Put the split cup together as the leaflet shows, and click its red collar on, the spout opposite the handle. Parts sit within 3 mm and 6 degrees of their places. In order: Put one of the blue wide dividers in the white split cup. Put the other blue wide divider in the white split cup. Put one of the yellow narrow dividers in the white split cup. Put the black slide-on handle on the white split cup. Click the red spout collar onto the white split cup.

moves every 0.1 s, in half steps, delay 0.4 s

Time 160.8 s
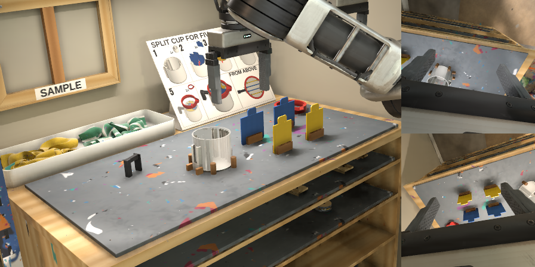C520 R584562551500600500419500441110e647535574 L520569491500600500419500441110e525518419

hold
B497500505
B489500519
B479499536
L501498494 B471499551
R499498496 L501498494 B466498561
B464498564
B465498561
B470499552
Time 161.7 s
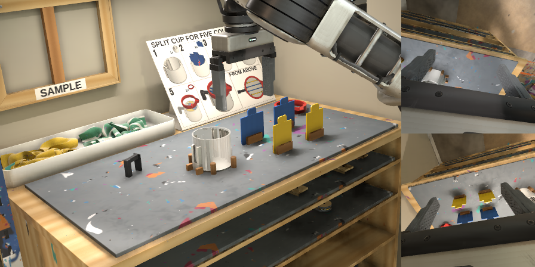C520 R582562543500600500424500435110e644535571 L522569477500600500424500435110e531518409

B478499538
R499502503 B489499521
B499500509
R499502506 L497502507 B508500511
L498502504 B516500523
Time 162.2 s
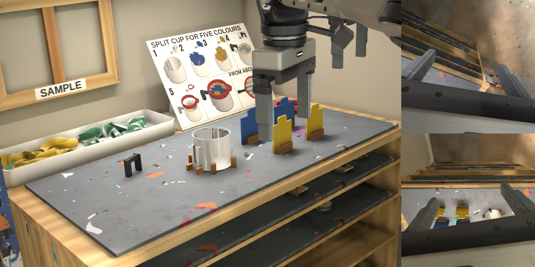C520 R578562515500600500440500420110e632535556 L535569437500600501440500420110e559518373

L499500498 B523501537
R497500499 B530502548
B536502557
B540502565
B543503571
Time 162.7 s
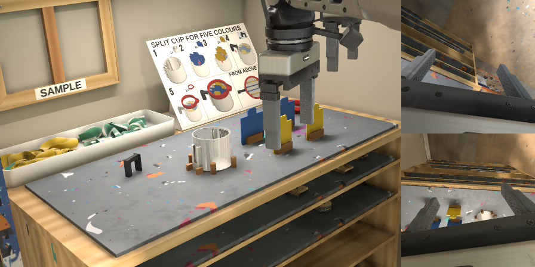C520 R572562511500600500446500416110e624535555 L533569431500600500446500416110e564518367

R501500497 B545503574
B546503575
R499500498 B546503574
L502500499 B543503571
B540503565
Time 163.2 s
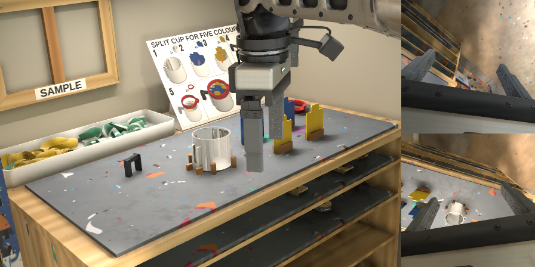C520 R540562500500600500468500405110e583535555 L522569413500600500468500405110e567518358

L502500499 B535502557
R501500502 B529501547
B522501536
L501498502 B515501524
B507500512
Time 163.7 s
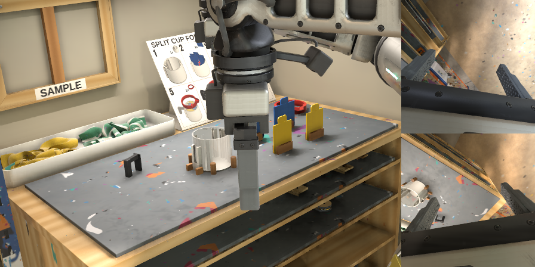C520 R509562478500600500494500400110e535535542 L515569390500600500494500400110e573518348

R502500503 L499500503
hold
hold
R499500498 L499500498
hold
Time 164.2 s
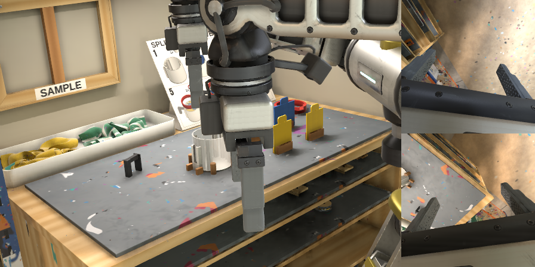C520 R499562468500600500504500400110e515535533 L513569381500600500504500400110e576518345

hold
hold
R509510532500506500460e510498537
R519520566500518500460e518506572
R525526589500538500460e526516591
R527530597500556500460e536522596
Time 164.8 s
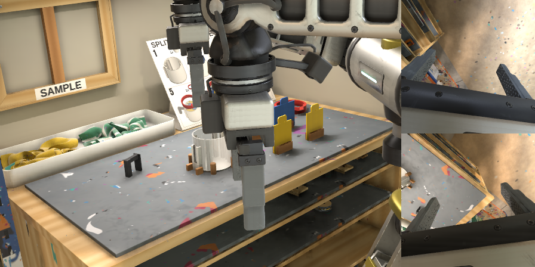C520 R500562469500600500504500400110e516535533 L514569381500600500504500400110e576518345

R529532600500566500500e548522600
R530532602501570497500e556522597
R530532605501572497500
R528534606500572500500
R529532603500572500500
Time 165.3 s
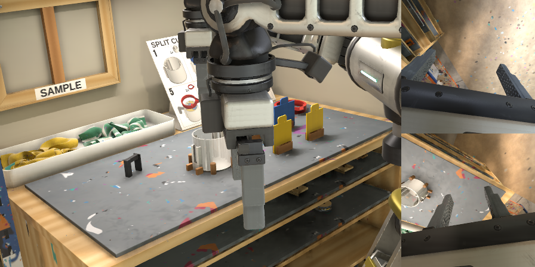C520 R504568486499600500477500403041e521538552 L514569381500600500504500400110e576518345

R530530602502572499500
R530530602502570499500
R528532601502570499500
R529530600502572499500
R531530599500572500500
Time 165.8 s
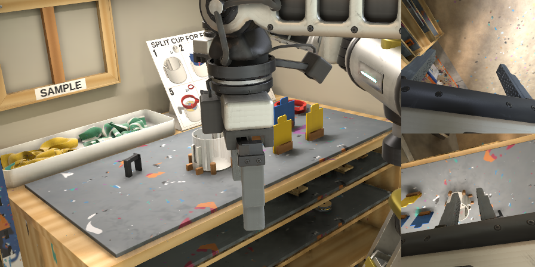C520 R512577515499600499421499439030e541545577 L514569381500600500504500400110e576518345

R529528600500570500500
R526528602502570499500
R524530603502572499500
R526532602500570500500e585516499
R526532602500566500500e578518495 Le500504500
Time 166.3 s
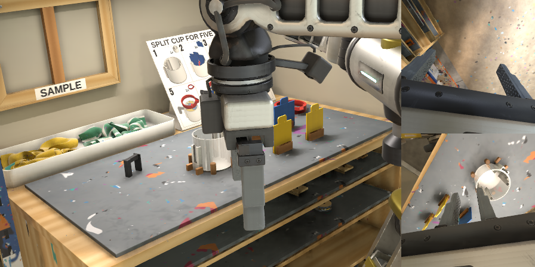C520 R521585542500600500400500503030e569553591 L514569381500600500504500400110e576518345

R527530600500558500500e564514492
R524524585503538501500
R518518565502518499500
R508508535
hold
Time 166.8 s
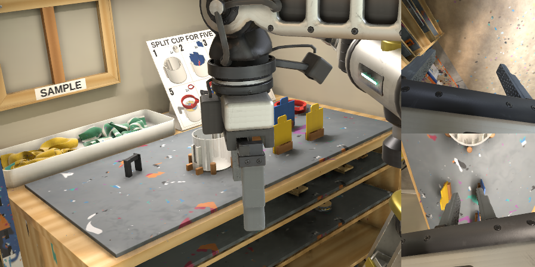C520 R528594571500600499423501564030e594558593 L514569381500600500504500400110e576518345

R500500500
hold
R500506500
R501530502
R502556503
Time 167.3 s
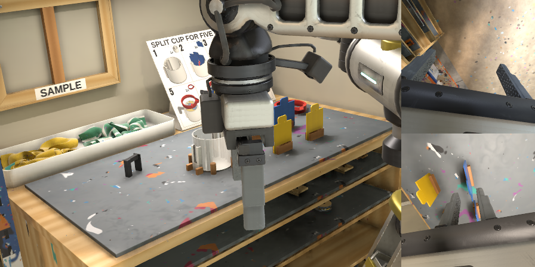C520 R532598585500600499436501577030e602558591 L514569381500600500504500400110e576518345

R501558504
R501544504
R501522502
R500508500
hold
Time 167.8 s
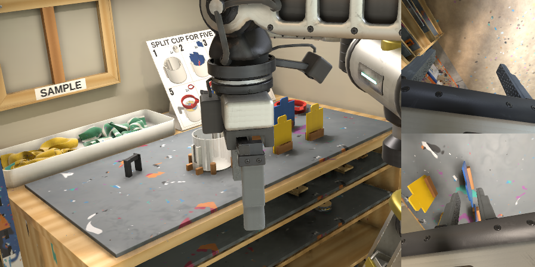C520 R532606586501600500436501577030e603558591 L514569381500600500504500400110e576518345

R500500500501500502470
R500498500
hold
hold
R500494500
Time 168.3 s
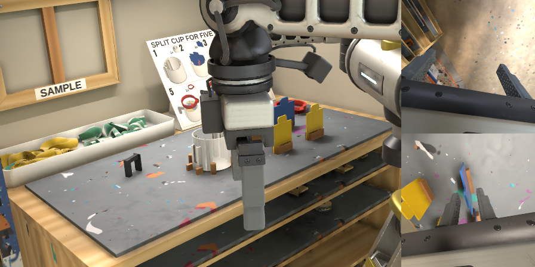C520 R532610586500600500436500577028e604557591 L514569381500600500504500400110e576518345

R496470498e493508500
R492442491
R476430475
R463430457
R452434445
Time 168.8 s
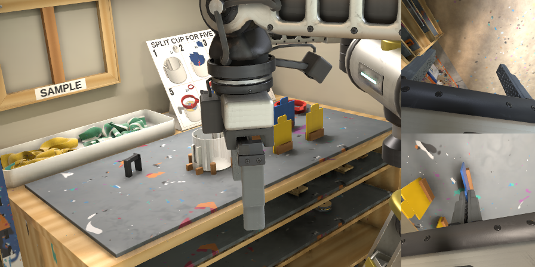C520 R532609586500600500436500577002e604557591 L514569381500600500504500400110e576518345

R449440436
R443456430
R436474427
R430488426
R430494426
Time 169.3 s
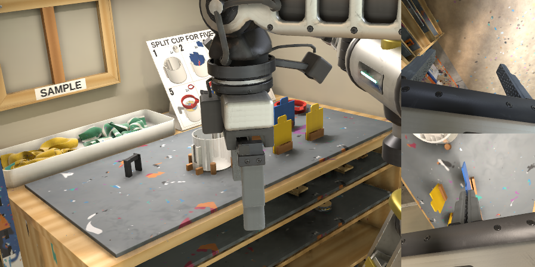C520 R523590576500600500436500577002e592557593 L514569381500600500504500400110e576518345

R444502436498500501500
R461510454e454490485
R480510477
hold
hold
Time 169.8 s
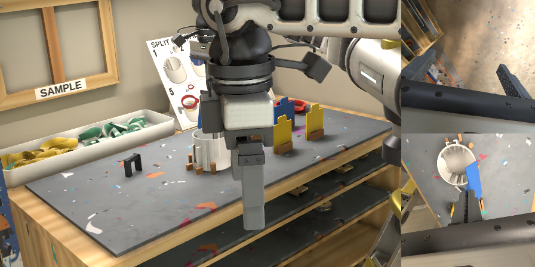C520 R505585556500600501436499577003e567553591 L514569381500600500504500400110e576518345

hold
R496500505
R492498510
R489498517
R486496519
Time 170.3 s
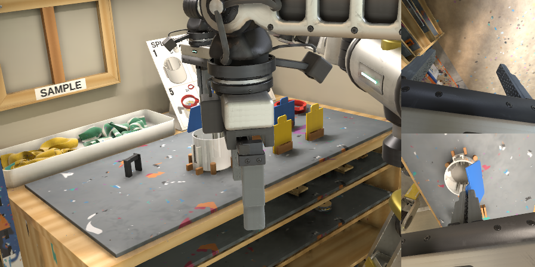C520 R502586551499600500436499577003e560552589 L514569381500600500504500400110e576518345

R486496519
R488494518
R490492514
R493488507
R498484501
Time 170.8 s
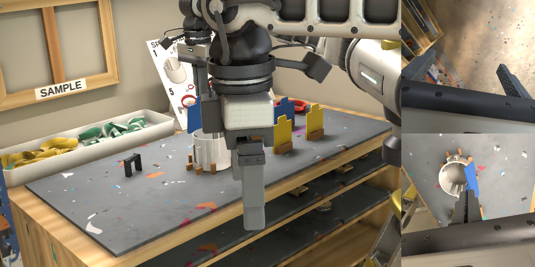C520 R499585555500600500436500577002e560552588 L514569381500600500504500400110e576518345

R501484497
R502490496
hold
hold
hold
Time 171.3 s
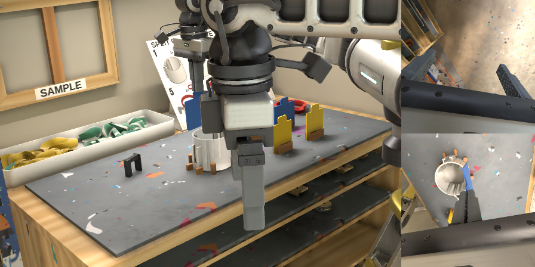C520 R497582557500600500437500577002e558551588 L514569381500600500504500400110e576518345

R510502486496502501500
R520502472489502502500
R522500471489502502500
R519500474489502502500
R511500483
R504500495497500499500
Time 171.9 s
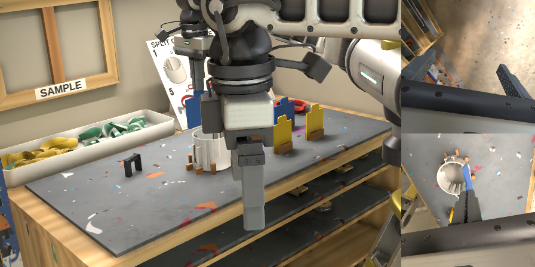C520 R498582556500600499437501578002e559551588 L514569381500600500504500400110e576518345

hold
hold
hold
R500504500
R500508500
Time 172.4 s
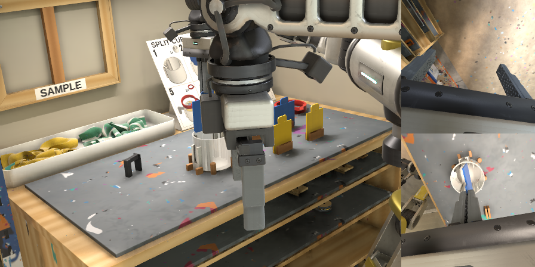C520 R502582550498600492438505578002e562552589 L514569381500600500504500400110e576518345

R500510500
R501510502
R501512502
R500512500
R500512500
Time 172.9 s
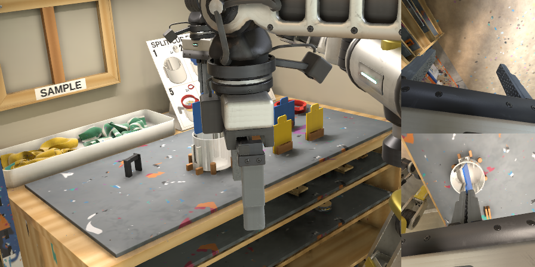C520 R502583550498600492438505578002e562552589 L514569381500600500504500400110e576518345

R500510500
R500510500
hold
hold
hold
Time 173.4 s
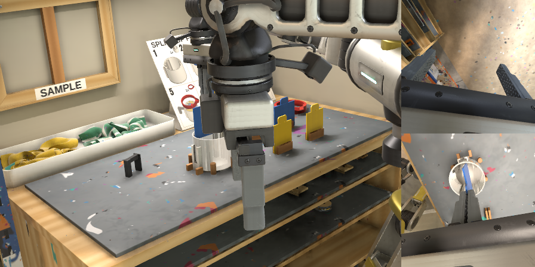C520 R502586551498600492438505578002e563553590 L514569381500600500504500400110e576518345

R502524499
R502548499
R500558500
R500556500
R500548500
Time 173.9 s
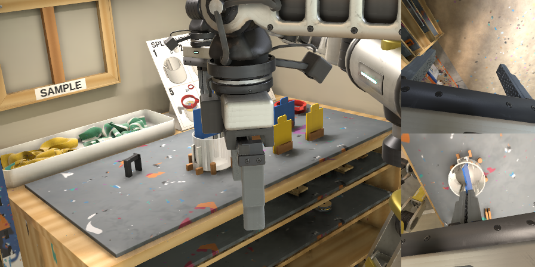C520 R502587551498600492438505578002e563553590 L514569381500600500504500400110e576518345

R500536500
R500524500
R500514500
hold
hold
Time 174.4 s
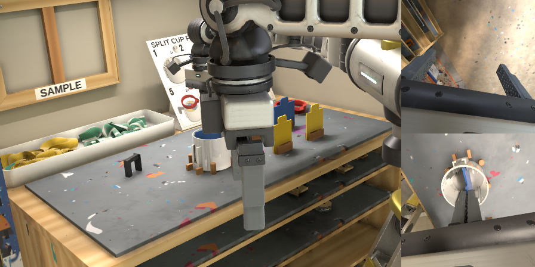C520 R502602550498600492438505578002e565556590 L514569381500600500504500400110e576518345

R500502500500500500514
R500502500500500500507
hold
hold
R500492500
R505458504
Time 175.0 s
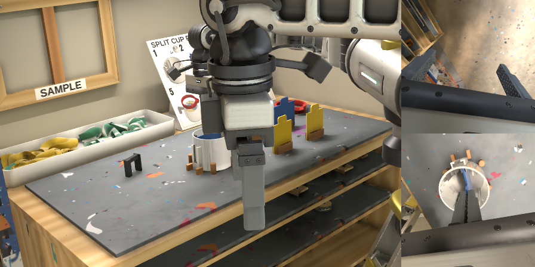C520 R502604551498600492438505578002e566557591 L514569381500600500504500400110e576518345

R515426512
R540444539
R563482564502500499522
R574502574503500498500
R574504574
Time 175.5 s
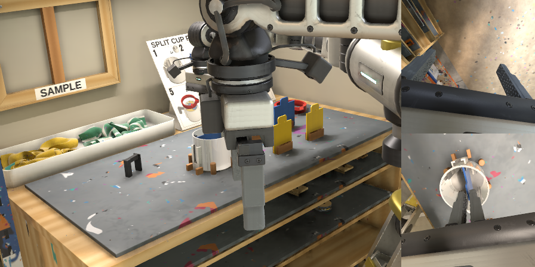C520 R503601551498600492438505578008e566556591 L514569381500600500504500400110e576518345

R574506574504498499500
R575508575504498499500e593510492 Le500498500
R576510577503500498500e587514487
R575510575503500498500
R575510575505500497500
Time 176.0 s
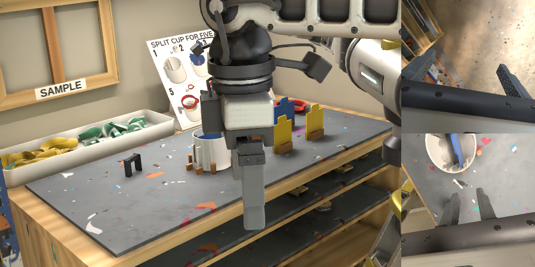C520 R519594567499600493438504578030e586556593 L514569381500600500504500400110e576518345

R573508576504500499500e575488475
R572508577504500499500e567474471
R568506575e558472472
R559506562503500498500
R547506546
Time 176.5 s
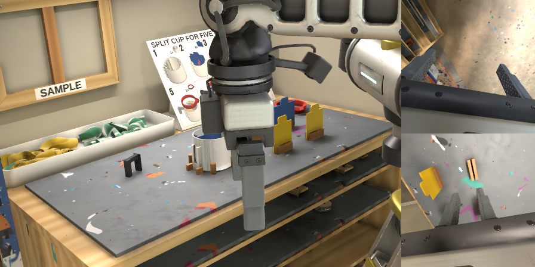C520 R539597587500600497437502578030e610558589 L514569381500600500504500400110e576518345

R526504526
hold
hold
hold
R500528500500498500500
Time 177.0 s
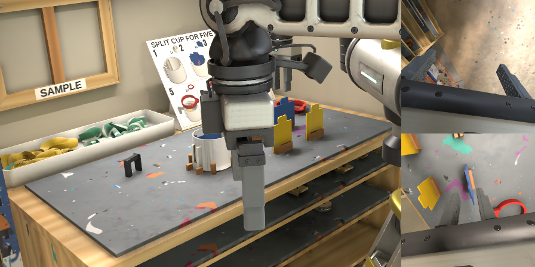C520 R556599605500600499437501578030e624553583 L514569381500600500504500400110e576518345

R500554500
R500554500
R499540498e500510500
R499522498
hold
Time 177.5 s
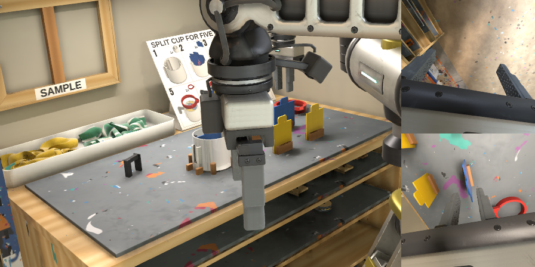C520 R557601606500600500437500577030e625553582 L514569381500600500504500400110e576518345

R500500500
R500500500500500500470
hold
hold
hold
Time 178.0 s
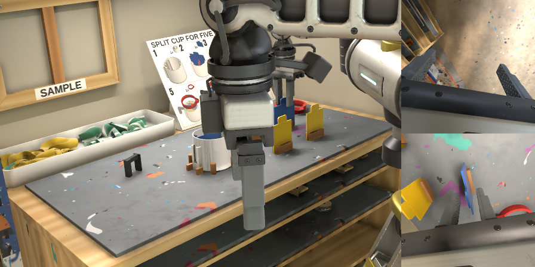C520 R557610606500600500436500577030e625555582 L514569381500600500504500400110e576518345

R500494500
R499468498
R494442494
R475436473
R455446448500500500500
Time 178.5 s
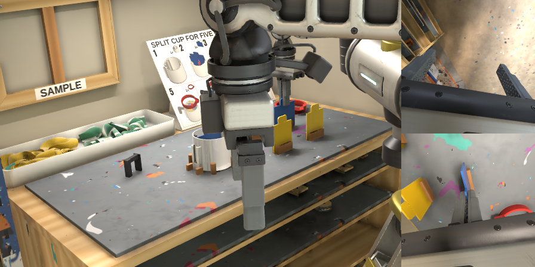C520 R557610606500600500436500577002e625555582 L514569381500600500504500400110e576518345

R442458433
R438464426e449484524
R438468426
R436468427
R435468430
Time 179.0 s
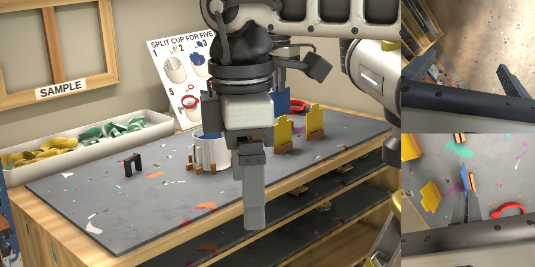C520 R552597600500600500436500577002e621553584 L514569381500600500504500400110e576518345

R434468431
R434470428
R433474427
R434482424
R433488422e390512493
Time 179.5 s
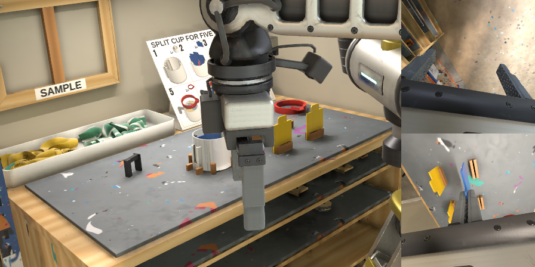C520 R535588580500600500436500577002e603551591 L514569381500600500504500400110e576518345

R432496420e393508482 Le500494500
R434506424e403508475
R452522445
R475534469
R491524489
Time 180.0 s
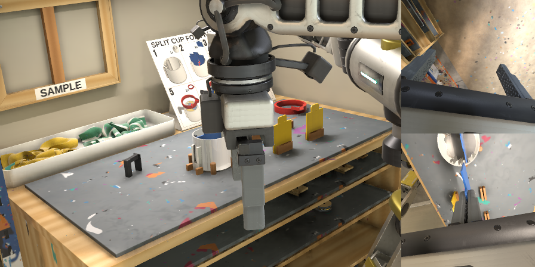C520 R516582560500600500436500577002e574555592 L514569381500600500504500400110e576518345

R499508498
hold
hold
R500502500500502500500
R498508501500504500500
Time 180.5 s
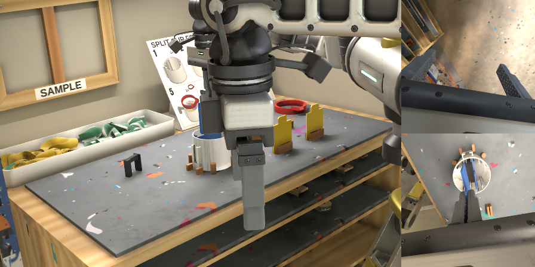C520 R506587547500600500436500577002e559557588 L514569381500600500504500400110e576517345

R498516501
R500526500
R500540500
R500554500
R502564499
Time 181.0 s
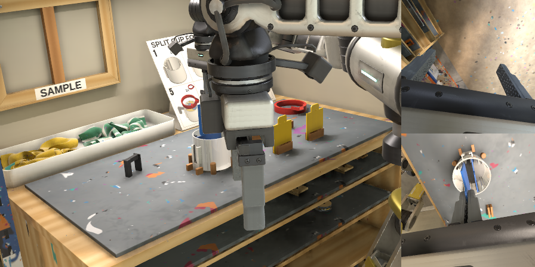C520 R505588547500600500438500578002e559558588 L514569381500600500504500400110e576517345

R502566499
R502552499
R502534499
R501520497
R500514500
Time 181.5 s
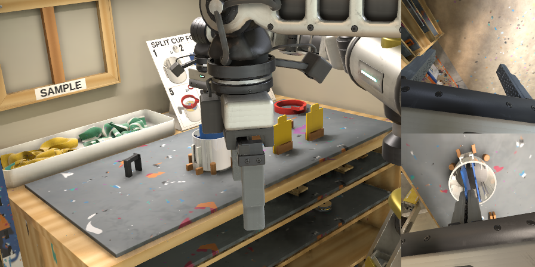C520 R506602547500600500438500578002e562560589 L514569381500600500504500400110e576517345

hold
hold
hold
R500502500500500500514
R500502500500500500507
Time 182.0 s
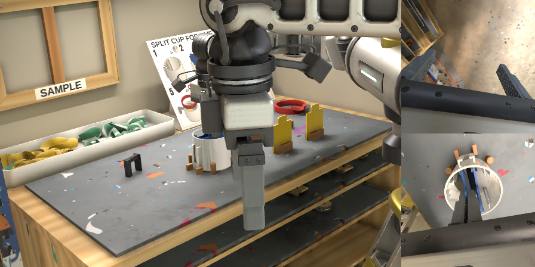C520 R506609547500600500438500578002e563561590 L514569381500600500504500400110e576517345

hold
hold
R500476500
R500438500
R519426507
R550444518
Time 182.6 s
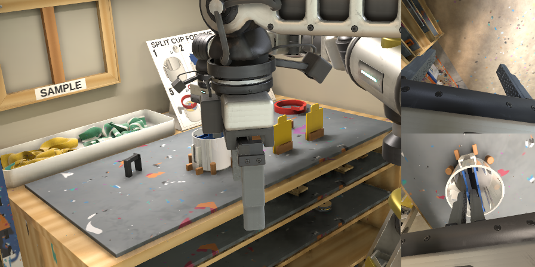C520 R506609547500600500438500578008e563561590 L514569381500600500504500400110e576517345

R575472530500500500521
R588492536
R592504535e614476510
R592506535499498498500e620478498
R591506537e626478488
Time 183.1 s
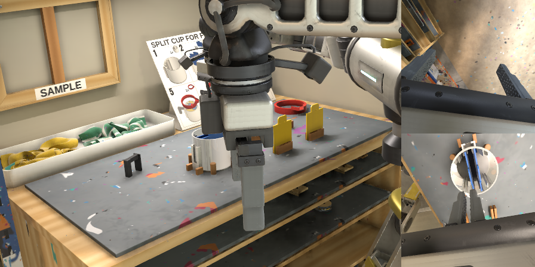C520 R513596550500600500438500578008e567558591 L514569381500600500504500400110e576517345

R589508538e624476474
R578508532e608484468
R563504523
R540502514
R519502507
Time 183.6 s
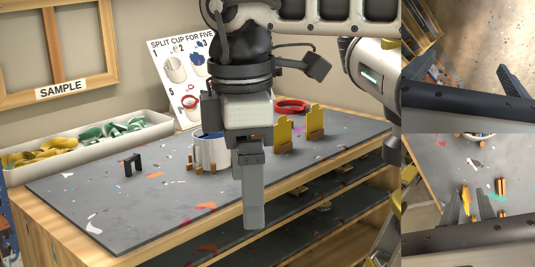C520 R538597560500600500437500578029e599551592 L514569381500600500504500400110e576518346

hold
hold
R500530500500496500500
R500558500500492500500
R499556498
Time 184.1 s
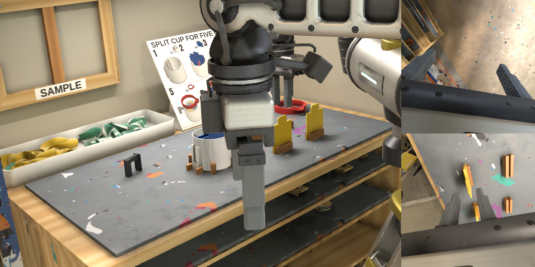C520 R550598564500600499437500578029e619548585 L514569381500600500504500400110e576518346

R499540498
R499522498
hold
R500500500
R500500500501500502470
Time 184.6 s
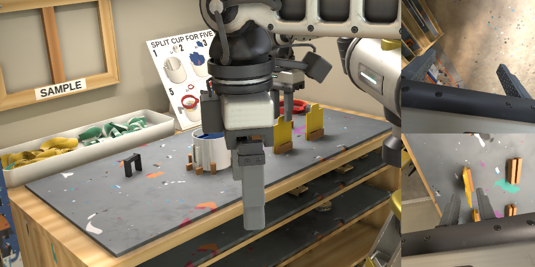C520 R549608564500600499434501575029e618547585 L514569381500600500504500400110e576518346

hold
hold
hold
R500494500
R498468501
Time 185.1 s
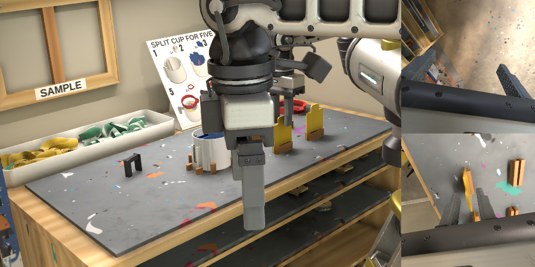C520 R549610564500600500434500575016e618547585 L514569381500600500504500400110e576518346

R493442500e493510504
R472428494e460516519
R447428489502500499500
R428434485
R419442481500502500500
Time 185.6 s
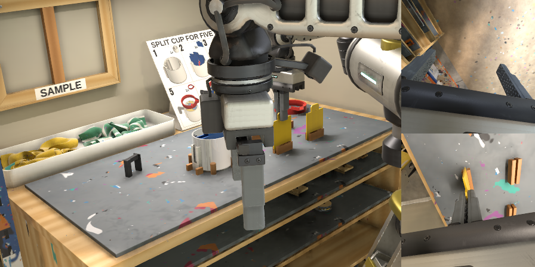C520 R549605564500600499434500576002e618547585 L514569381500600500504500400110e576518346

R416448481500504500500
R414454482500504500500
R408470479
R401486476500502500500
R400498479
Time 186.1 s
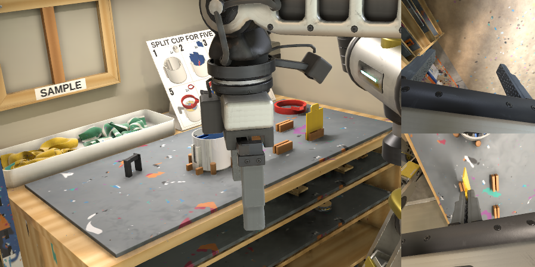C520 R532587561500600500435500576002e598551592 L514569381500600500504500400110e576517345

R407506482501502502500
R435522488
R465534494
R486526500
R496510501
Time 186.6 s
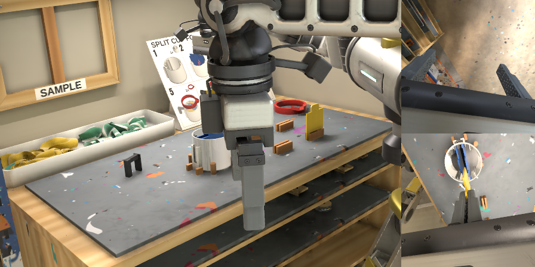C520 R507582555501600499437501578002e564557590 L514569381500600500504500400110e576517345

hold
hold
hold
R499502503
R498506504
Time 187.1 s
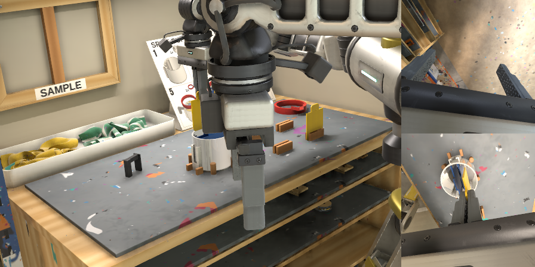C520 R499587553500600500437500578002e557559587 L514569381500600500504500400110e576517345

R498510504
R498510501
R500510500
R502510499
R500510500
R500510500
R500510500
